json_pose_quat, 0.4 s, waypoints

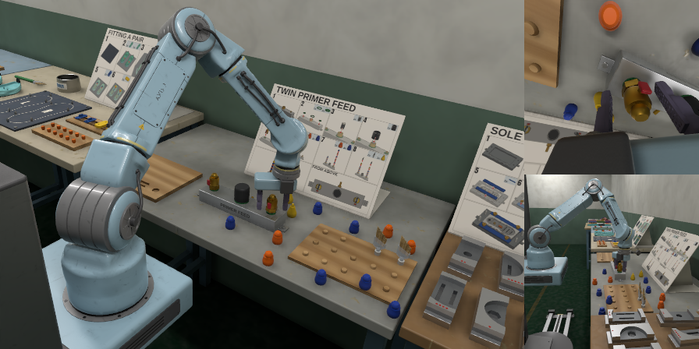R 520 -120 59, 0 0 -100, -58 81 -1, 55. Base. Camera -342 -562 662, 76 45 -47, 54 -84 7
{"arm": {"position": [0.520, -0.120, 0.059], "rotation": [0.000, -0.306, 0.952, -0.003], "gripper": 0.055}, "base": [0.000, 0.000, 0.000]}

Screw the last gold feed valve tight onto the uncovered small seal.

{"arm": {"position": [0.528, -0.110, 0.060], "rotation": [0.001, -0.513, 0.858, -0.003]}}
